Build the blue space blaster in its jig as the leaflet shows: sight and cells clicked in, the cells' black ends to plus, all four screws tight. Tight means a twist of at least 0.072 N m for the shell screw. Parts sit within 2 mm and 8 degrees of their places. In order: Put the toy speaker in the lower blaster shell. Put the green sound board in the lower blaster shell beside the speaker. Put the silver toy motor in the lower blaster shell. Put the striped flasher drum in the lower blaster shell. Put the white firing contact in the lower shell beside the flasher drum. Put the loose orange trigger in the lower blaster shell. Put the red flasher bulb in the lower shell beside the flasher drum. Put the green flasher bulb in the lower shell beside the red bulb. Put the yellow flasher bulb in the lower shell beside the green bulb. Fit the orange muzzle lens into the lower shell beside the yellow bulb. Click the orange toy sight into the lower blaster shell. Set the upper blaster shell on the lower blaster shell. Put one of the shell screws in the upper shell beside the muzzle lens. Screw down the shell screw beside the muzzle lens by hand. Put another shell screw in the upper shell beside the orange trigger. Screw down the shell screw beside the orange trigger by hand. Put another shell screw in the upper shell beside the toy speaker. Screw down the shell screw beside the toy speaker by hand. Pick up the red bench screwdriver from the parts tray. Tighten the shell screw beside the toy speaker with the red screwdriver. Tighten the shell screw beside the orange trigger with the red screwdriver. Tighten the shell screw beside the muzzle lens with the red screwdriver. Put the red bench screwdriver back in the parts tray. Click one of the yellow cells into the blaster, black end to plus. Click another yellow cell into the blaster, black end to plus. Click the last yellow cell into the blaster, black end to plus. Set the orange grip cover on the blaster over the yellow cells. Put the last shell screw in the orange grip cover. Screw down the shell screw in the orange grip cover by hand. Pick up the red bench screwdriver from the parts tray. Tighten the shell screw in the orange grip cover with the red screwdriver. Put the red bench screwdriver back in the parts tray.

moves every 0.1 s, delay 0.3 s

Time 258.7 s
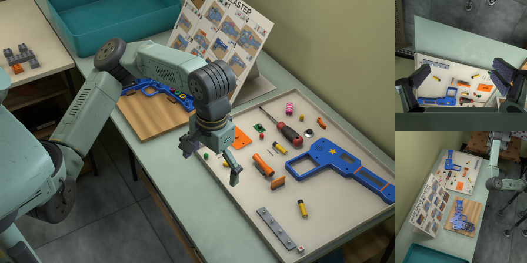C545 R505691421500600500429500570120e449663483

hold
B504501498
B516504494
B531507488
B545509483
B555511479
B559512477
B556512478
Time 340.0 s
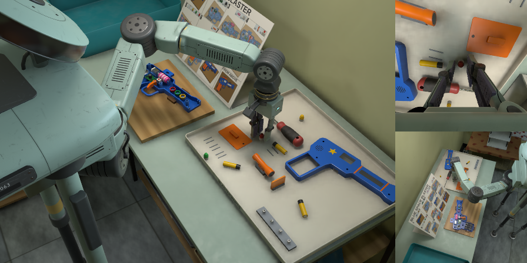C545 R543735493500600500429500570026e458669522

hold
hold
hold
hold
hold
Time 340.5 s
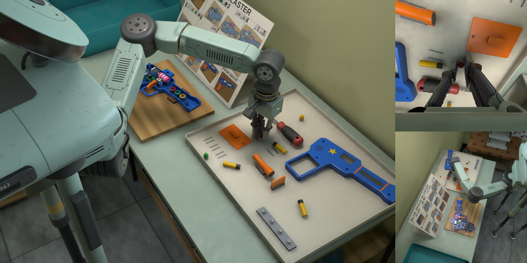C545 R543736493500600500429500570013e458669522

hold
R500494500
R500488500
R500481500
R500478500
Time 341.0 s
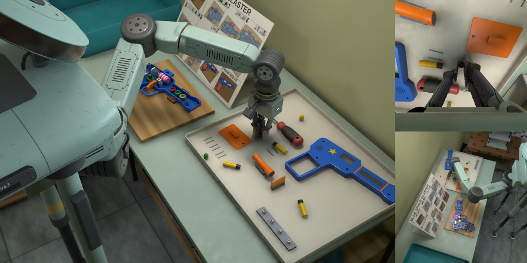C545 R543736493500600500429500570012e458669522

R500480500
R500487500
R500494500
hold
hold
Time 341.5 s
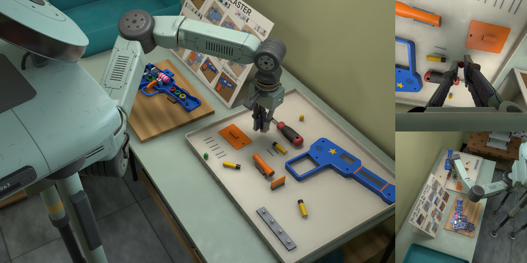C545 R543727493500600500429500570012e457665520

hold
R497491502
R492482506
R477477518
R462479529500499500500
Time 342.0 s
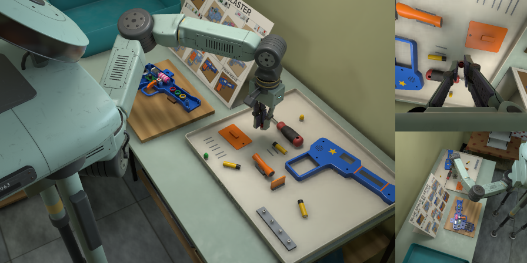C545 R543725493500600500429500570012e457665520

R453486537499498500500
R449492540500498501500
R448498541500498501500e444504498
R448500540e445505495
R447500540500498501500
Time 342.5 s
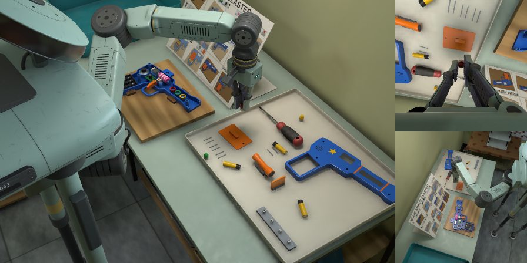C545 R529715503501600500428500569012e440662521

R448500540
R449501540500498501500
R448501541
R452504538500498501500
R459509532
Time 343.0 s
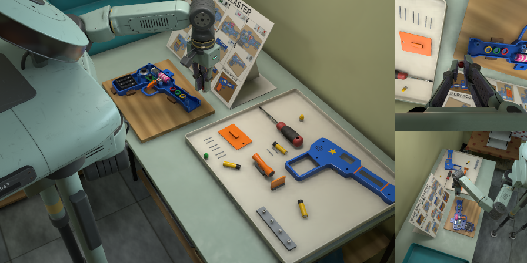C545 R498715526500600500426500567012e411666518

R470516524501499501500
R481520515
R491520507
R496518503
R500510500e498501499
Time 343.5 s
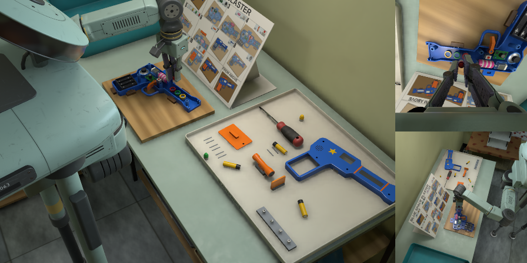C545 R477719542500600500424500565012e394673512

R500504500
hold
hold
hold
hold
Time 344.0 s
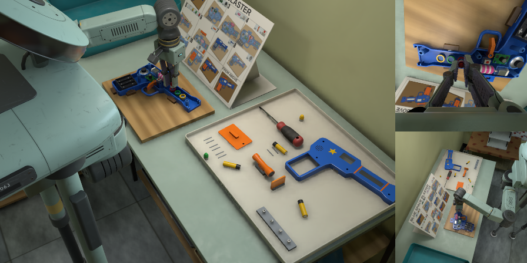C545 R475726543499600501424499565012e392676511

hold
R500502500
R500503500
R500504500
R500503500
R500503500
hold
R500502500
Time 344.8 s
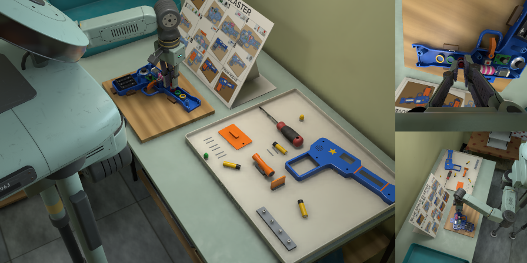C545 R475727543499600501424499565012e391676511

hold
hold
R500501499
hold
R500501500
R500503500
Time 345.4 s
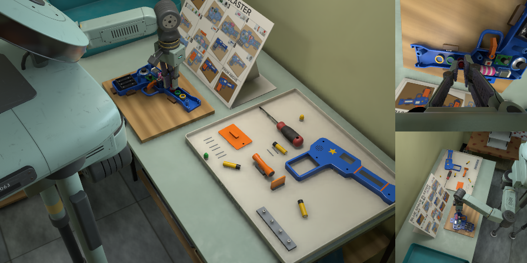C545 R475728543499600501424499565012e391677511

R500505500
R500504500
hold
hold
R500500500500500500514
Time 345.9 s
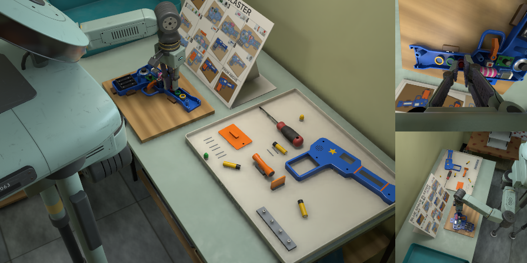C545 R475729543499600501424499565012e391677511

R500500500500500500507
hold
hold
R500496501
R500488501
R500483500
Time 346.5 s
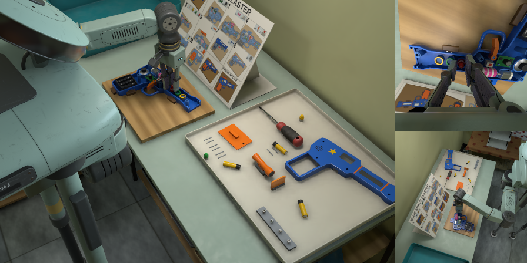C545 R475729543499600501424499565019e391678511

R500483499
R500488500
R500494500
hold
hold
